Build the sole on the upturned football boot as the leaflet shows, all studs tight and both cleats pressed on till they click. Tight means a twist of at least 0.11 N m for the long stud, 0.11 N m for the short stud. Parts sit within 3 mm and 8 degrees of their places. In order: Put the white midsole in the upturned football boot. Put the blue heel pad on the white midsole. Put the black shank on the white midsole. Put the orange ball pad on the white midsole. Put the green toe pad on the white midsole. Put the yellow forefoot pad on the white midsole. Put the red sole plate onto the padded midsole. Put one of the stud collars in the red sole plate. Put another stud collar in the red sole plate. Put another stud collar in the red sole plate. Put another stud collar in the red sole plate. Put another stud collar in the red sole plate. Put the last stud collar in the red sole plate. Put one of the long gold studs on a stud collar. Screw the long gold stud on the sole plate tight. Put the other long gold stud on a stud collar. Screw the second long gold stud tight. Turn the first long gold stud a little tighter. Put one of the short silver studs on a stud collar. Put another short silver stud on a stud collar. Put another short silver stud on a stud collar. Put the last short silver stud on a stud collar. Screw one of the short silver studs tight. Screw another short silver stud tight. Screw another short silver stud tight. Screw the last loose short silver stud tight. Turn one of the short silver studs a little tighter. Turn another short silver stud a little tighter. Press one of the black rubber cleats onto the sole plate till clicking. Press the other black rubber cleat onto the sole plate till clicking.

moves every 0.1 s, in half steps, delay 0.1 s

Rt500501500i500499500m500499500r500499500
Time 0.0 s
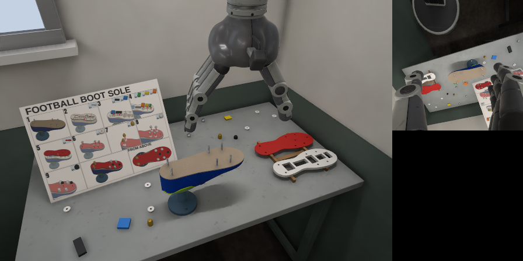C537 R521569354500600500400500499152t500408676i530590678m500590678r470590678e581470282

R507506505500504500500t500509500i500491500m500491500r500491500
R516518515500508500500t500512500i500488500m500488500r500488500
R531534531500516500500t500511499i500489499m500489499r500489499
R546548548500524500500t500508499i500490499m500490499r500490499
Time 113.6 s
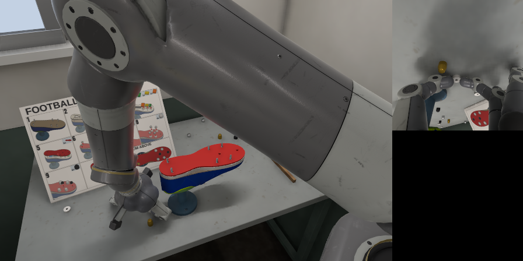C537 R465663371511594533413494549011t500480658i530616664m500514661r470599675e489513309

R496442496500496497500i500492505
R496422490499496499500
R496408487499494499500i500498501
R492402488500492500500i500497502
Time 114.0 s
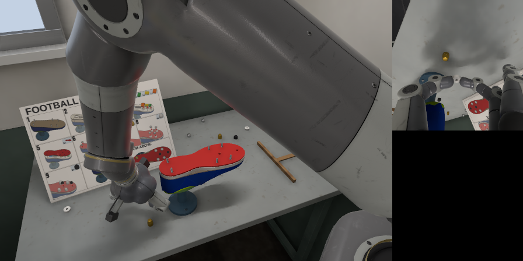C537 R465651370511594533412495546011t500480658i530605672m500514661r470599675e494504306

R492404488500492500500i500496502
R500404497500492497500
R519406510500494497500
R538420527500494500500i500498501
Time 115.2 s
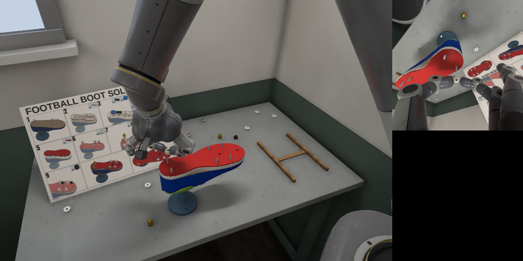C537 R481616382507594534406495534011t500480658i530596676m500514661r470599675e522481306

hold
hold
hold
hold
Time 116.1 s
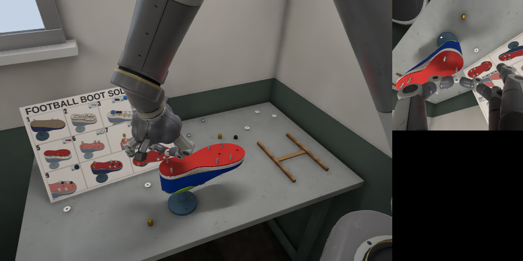C537 R481617381507594534406495534011t500480658i530595676m500514661r470599675e521481306

R496506493
R499508493
R500508494
R500510497
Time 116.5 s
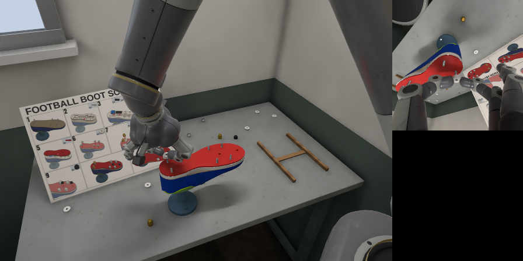C537 R480618379507594534406495534011t500480658i530595676m500514661r470599675e520481306

R499510499
R500510500
R500508500
R500508500
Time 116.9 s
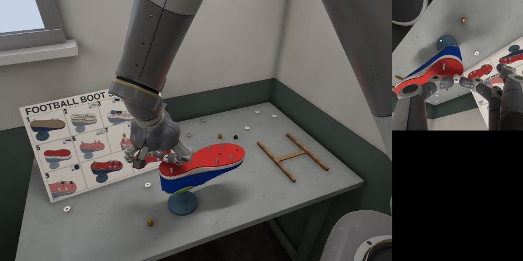C537 R480620379507594534406495534011t500480658i530595676m500514660r470599675e519482306

R500510500
R500512500
R500510500
hold
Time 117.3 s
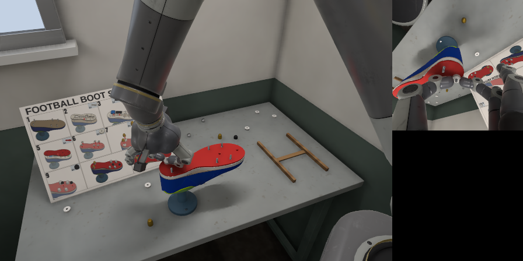C537 R480622379507594534406495534010t500480658i530595676m500514660r470599675e518483306

hold
R500500500 B500500500
hold
hold
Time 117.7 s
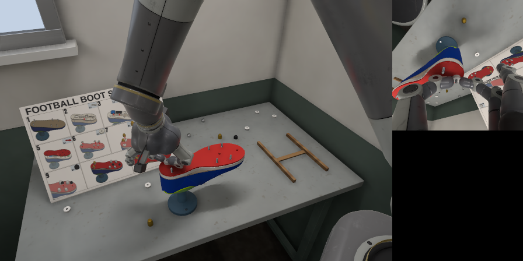C537 R480623379507594534406495534010t500480658i530595676m500514660r470599675e518483307

hold
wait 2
Rt500503499m500496498
Rt500501500m500499500
Rt500499500m500501500
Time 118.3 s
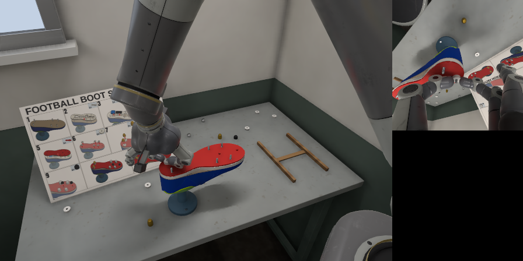C537 R480623379507594534406495534010t500480658i530595676m500514661r470599675e518483306

Rt500497500m500503500
Rt500495500m500504500
Rt500493500i500505497m500508500r500505497
Rt500496500i500516491m500508500r500514491
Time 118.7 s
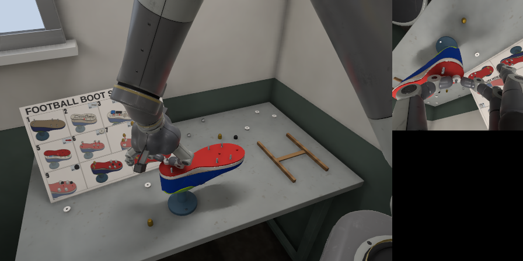C537 R480623379507594534406495534015t500478658i530595676m500516661r470599675e518483307

Ri500520488r500515490
Ri500519488m500503499r500516489
Ri500515490r500514490
Rr500510492
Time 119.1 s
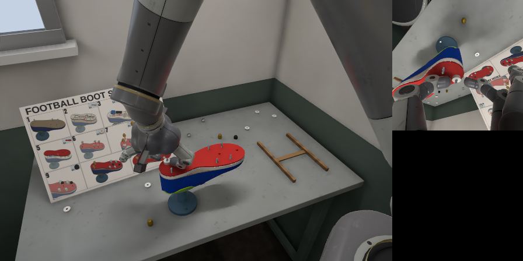C537 R480623379507594534406495534026t500474658i530614665m500523661r470614666e518483307

Ri500506495r500506495
hold
hold
hold
hold
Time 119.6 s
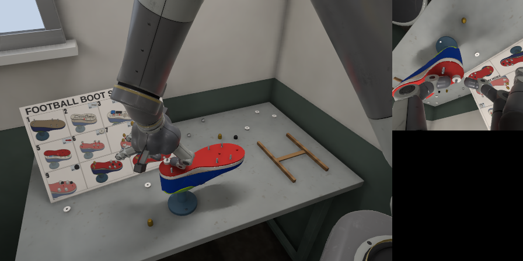C537 R480623379507594534406495534027t500474658i530624657m500524660r470624657e518483307

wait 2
R500482506
R498468518497498500500
R493470544493488501500e520496528
R491482570486476502500e514508549
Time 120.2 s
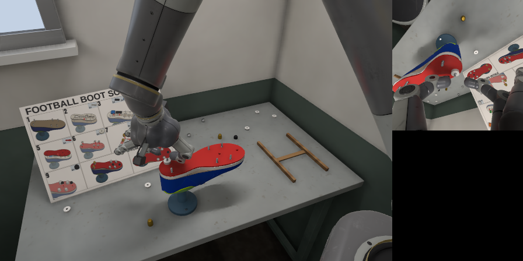C537 R479618382506594533405495532027t500474658i530625657m500524660r470624657e520482307

R479512573480468502500e505528574
R463550560477464502500e495550596
R454578539477462502500e488566603
R454592520476460500500
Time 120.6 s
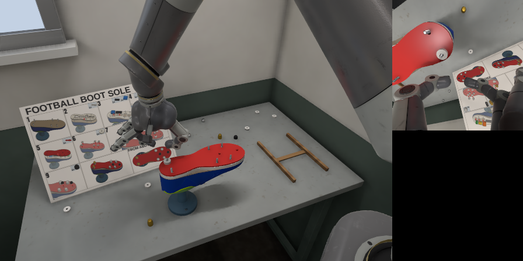C537 R475622394500598522401498512027t500474658i530625657m500524660r470624657e520488322

R454596506477460499500
R452598497478462496500
R454590493480464496500
R461576495483470496500
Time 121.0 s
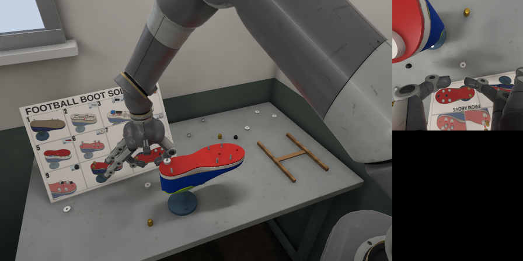C537 R463645396500600501402501479027t500474658i530625657m500524660r470624657e515507341

R473554497487478498500
R483536496493488498500
R493518498
R499506499
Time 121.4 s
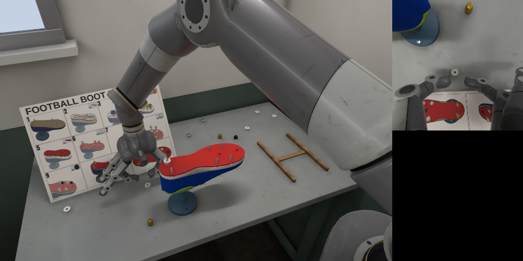C537 R458656395503600493406501465027t500474658i530625657m500524660r470624657e511522349

hold
hold
hold
R504510499496498498500
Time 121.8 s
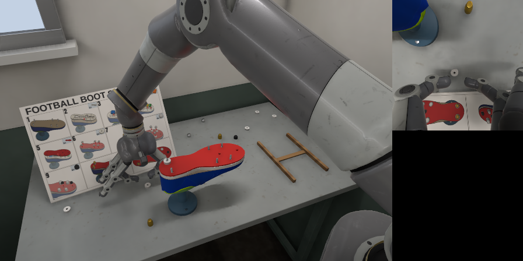C537 R458656395503600494406501465027t500474658i530625657m500524660r470624657e510522349

R507520499492498497500
R508530500490500498500
R507532502493500498500
R504526499
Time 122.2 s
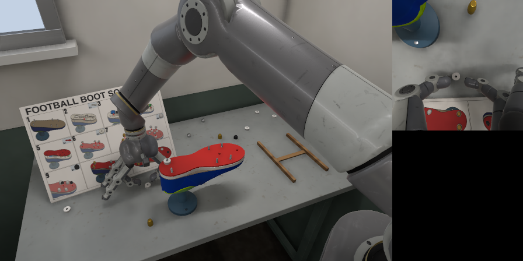C537 R459661395505599488406500465027t500474658i530625657m500524660r470624657e510527352

R501518499
hold
hold
hold
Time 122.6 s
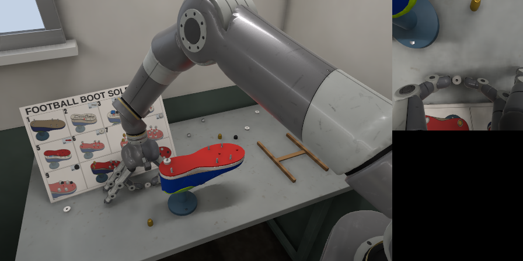C537 R460664395505599488407500464027t500474658i530625657m500524660r470624657e510530353

hold
Rt500505499m500495500
R499500501
hold
Rt500503500m500495500
Rt500503500m500495500
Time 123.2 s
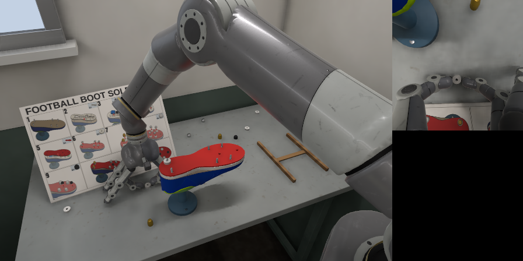C537 R460664395505599488407500464019t500477658i530625657m500520660r470624657e510530353

Rt500503500m500495500
Rt500504500m500495500
Rt500500499i500499501m500498499
Rt500501498i500494505m500496497r500496503
Ri500493506r500493506
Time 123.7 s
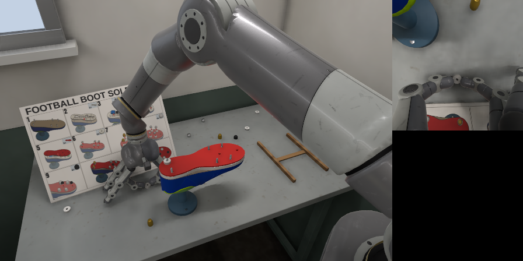C537 R459664395505599488407500464012t500480658i530625657m500515661r470624657e510530353

Rt500503499i500492506m500495498r500493506
Ri500492506m500496499r500492506
Rt500504499i500492506m500495499r500492506
R501502501499500499500i500492505m500495498r500492506
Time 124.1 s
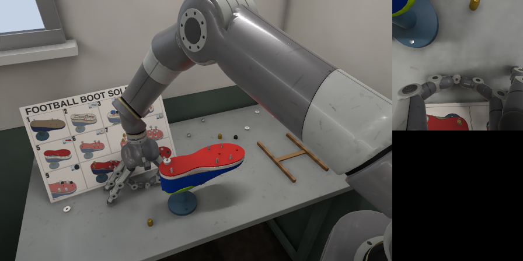C537 R459664395504599488407500464011t500480657i530616664m500514659r470621660e510530353

R503504500i500492505r500492506
R503504500t500504498i500492505
Ri500492505r500492506
Ri500492505
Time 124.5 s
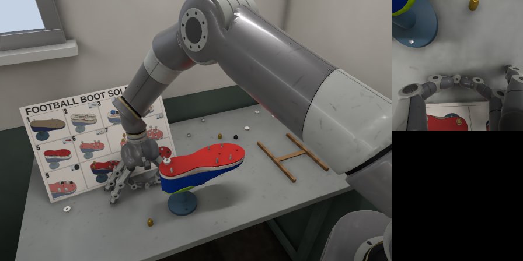C537 R459664395504599487407499464011t500480658i530608670m500514660r470619662e510530353

Ri500492505m500494497r500492506
hold
hold
R507492502i500495503r500492506
R508476500
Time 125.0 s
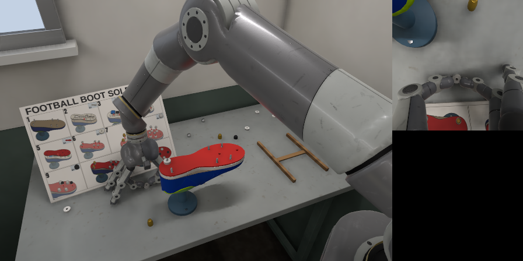C537 R459664395503599487407498464011t500480658i530605672m500514660r470617664e511530353

R510452496502504496500r500492505
R513430488500506497500r500493505
R516414482500506500500
R520406477500508500500r500495503
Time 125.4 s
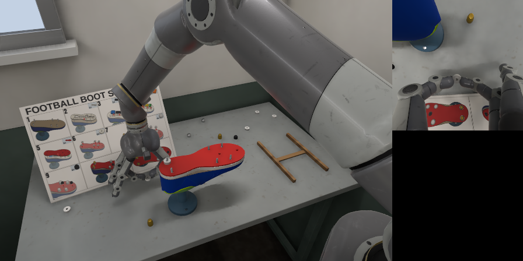C537 R461651393504599487406500467011t500480658i530600674m500514660r470607671e513522351

R522404477499508499500r500501499
R525406474499508499500
R528406472499508499500r500500499
R533410468499508499500
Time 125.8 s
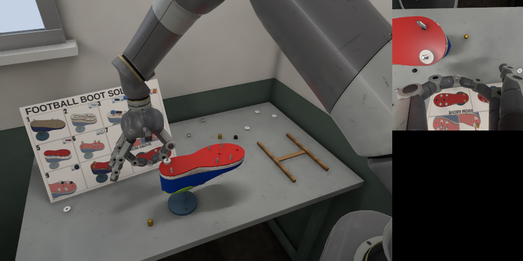C537 R467631388503599488404499473011t500480658i530600674m500514660r470606671e520504343

R543422456499508499500r500495502
R552440448497508497500r500494503
R552470448497508497500r500493503
R546496456499506499500
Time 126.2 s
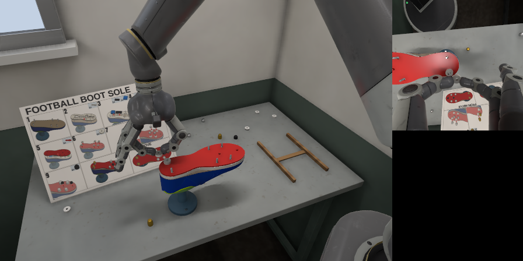C537 R476615378502599488402500479011t500480658i530600674m500514660r470600674e530489332

R533508471
R519508483497502500500
R509504492
R503502497499500499500
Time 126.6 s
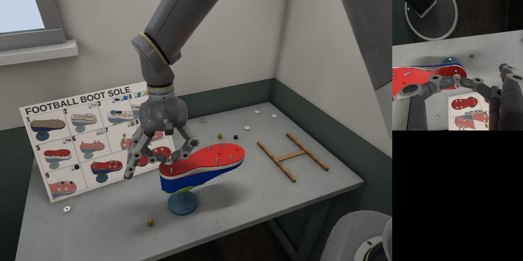C537 R483616372502599487402500482011t500480658i530600674m500514660r470596676e534484328

hold
hold
hold
hold
R500502497
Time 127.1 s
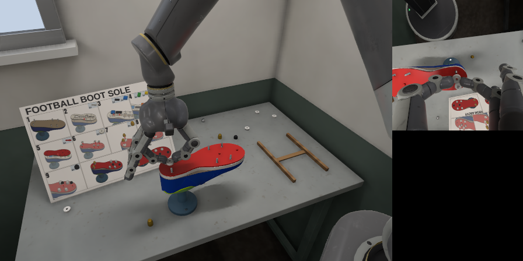C537 R483617372503599486402500481011t500480658i530600674m500514660r470596676e534484328

R503506494
R505506493
R502506493
R500506494
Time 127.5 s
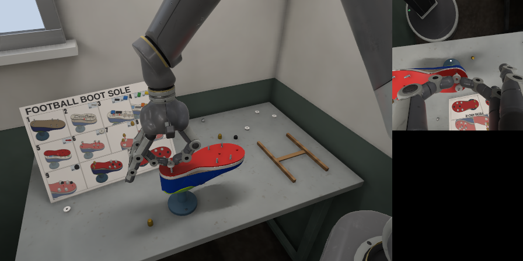C537 R484618371503599486402500481011t500480658i530600674m500514660r470596676e534484328

R500508494
R500510497
R501510499
R501510501
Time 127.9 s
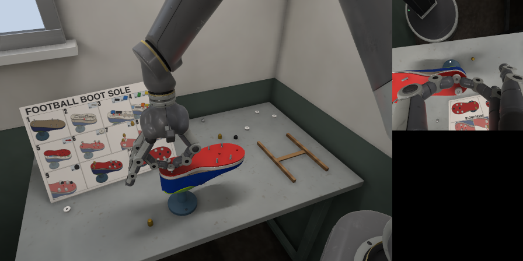C537 R484620370503599486402500481011t500480658i530600674m500514660r470596676e533484328

R500496500
R500492500
hold
hold
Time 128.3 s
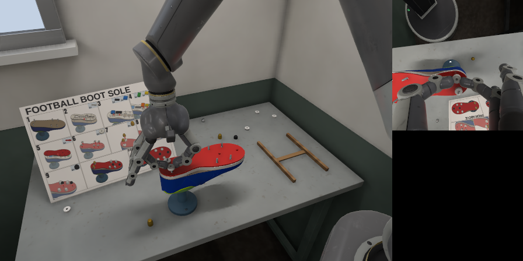C537 R484619370503599486402500481011t500480658i530600674m500514660r470596676e533484328

hold
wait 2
R500500503
hold
hold
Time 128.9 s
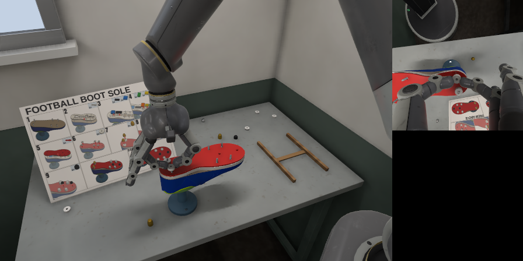C537 R484620370503599486402500481011t500480658i530600674m500514660r470596676e533484328

R499500499
hold
hold
R501500499
hold
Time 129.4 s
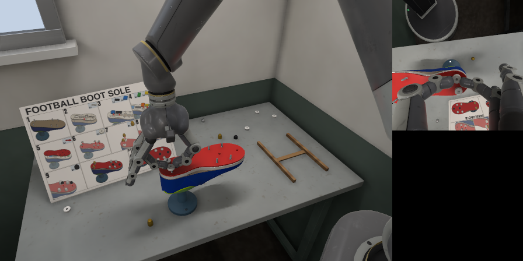C537 R483620370503599486402500481011t500480658i530600674m500514660r470596676e533485328

R503500500
hold
R504500502
R501500501
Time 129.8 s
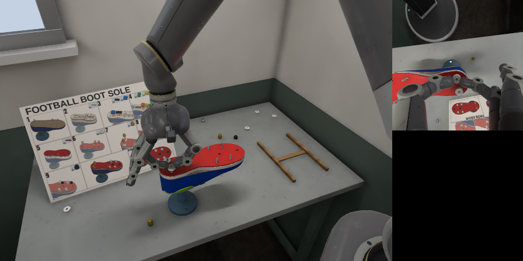C537 R484620370503599486402500481011t500480658i530600674m500514660r470596676e533484328

R500502500
R499504499
R499506499
R500508500
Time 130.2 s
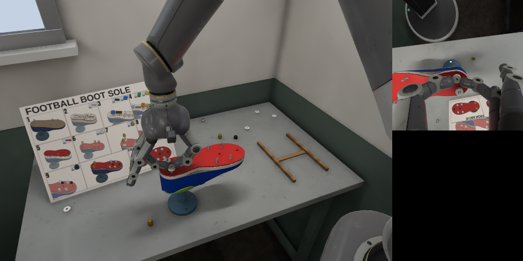C537 R484620370503599486402500481011t500480658i530600674m500514660r470596676e533485328

R500508500
R500510500
R500510500
R500508500
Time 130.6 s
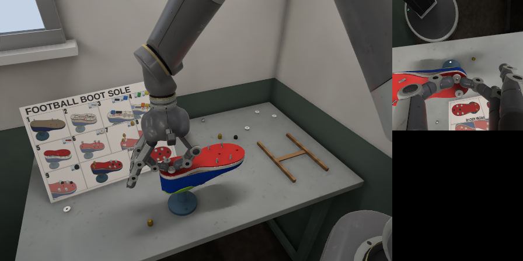C537 R484622370503599486402500481011t500480658i530600674m500514660r470596676e533485329

hold
hold
Rt500503499m500495498r500499501
Rt500501499m500498499r500499500
